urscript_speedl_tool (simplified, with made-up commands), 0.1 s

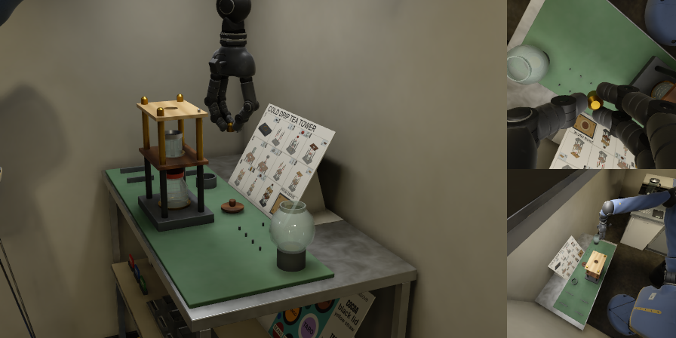R -48 308 1315, -2 100 2, -83 -3 56, 6, tips 0 -15 176, 15 15 178, -15 12 178. Base. Camera 643, 0 31 95, 100 -1 0

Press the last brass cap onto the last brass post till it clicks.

speedl(in_tool([-0.036, 0.060, -0.098, -0.04, 0.04, -0.69]), a=5)
rq_move(255)
set_thumb([0.000, 0.000, 0.000])
set_index([0.000, 0.000, 0.000])
set_middle([0.000, 0.000, 0.000])
set_base([0.000, 0.000, 0.00])
